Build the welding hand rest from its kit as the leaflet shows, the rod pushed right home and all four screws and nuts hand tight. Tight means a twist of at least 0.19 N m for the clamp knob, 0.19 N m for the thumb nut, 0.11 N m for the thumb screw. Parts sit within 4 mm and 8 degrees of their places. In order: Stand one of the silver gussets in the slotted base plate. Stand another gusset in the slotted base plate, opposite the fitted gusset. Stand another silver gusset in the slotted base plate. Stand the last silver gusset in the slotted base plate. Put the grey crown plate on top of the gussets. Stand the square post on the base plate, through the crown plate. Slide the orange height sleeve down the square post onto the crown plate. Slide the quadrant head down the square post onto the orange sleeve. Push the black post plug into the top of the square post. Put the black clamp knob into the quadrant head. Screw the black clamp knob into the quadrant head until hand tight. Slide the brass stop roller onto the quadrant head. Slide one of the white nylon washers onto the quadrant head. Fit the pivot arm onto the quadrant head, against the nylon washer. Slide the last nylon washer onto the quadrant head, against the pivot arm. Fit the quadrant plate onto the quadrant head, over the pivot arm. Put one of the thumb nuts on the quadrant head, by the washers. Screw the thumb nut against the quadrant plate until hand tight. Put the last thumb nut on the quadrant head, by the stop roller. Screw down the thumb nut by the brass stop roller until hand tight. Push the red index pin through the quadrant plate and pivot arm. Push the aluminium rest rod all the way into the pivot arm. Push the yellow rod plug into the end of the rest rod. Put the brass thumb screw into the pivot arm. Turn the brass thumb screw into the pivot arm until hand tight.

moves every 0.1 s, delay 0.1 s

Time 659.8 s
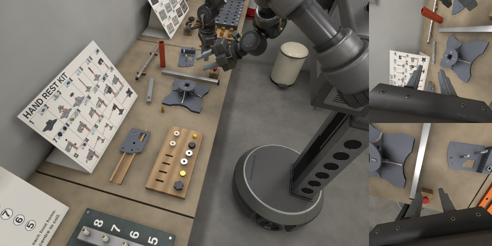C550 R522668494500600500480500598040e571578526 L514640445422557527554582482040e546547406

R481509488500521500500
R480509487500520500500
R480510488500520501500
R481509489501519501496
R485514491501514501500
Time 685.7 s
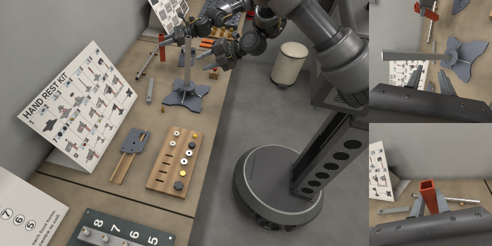C550 R468657510407535493492500600027e585620550 L514640445423557527554582482040e546547406

R505465495
R504465493500499501500e500478505
R508464487500494501500
R512463480500488500500
R516461475500484500500
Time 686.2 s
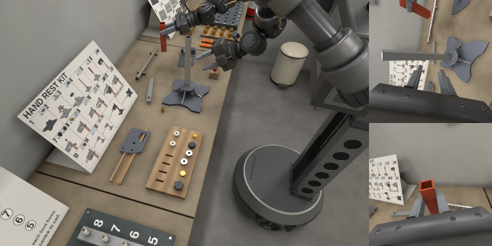C550 R471640505407534488487500599027e585610553 L514640445423557527554582482040e546547406

R517461473500483500500
R517462473500483500500
R516462473500483500500
R516462474500483500500
R517461475500483501500
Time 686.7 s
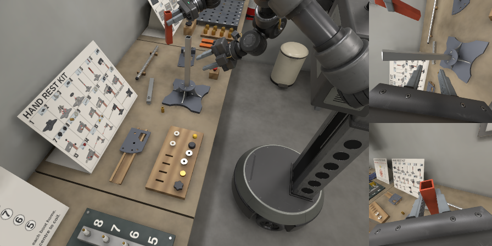C550 R479622493414535463461500592027e588600557 L514640445423557527554582482040e546547406

R518461475500483501500
R518460474500483500500
R518459474500483500500
R519459474500483500500
R520461475500483500500
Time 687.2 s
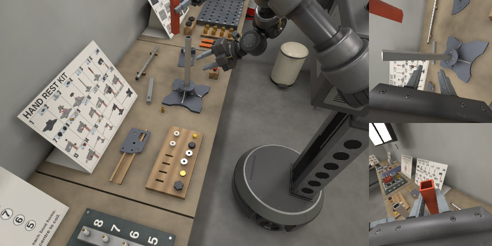C550 R487603481428535440436500577027e589589557 L514640445423557527554582482040e546547406

R520461474500483500500
R519461473500483500500
R516463473499484501500
R513477472499485501500
R510491471500486500500
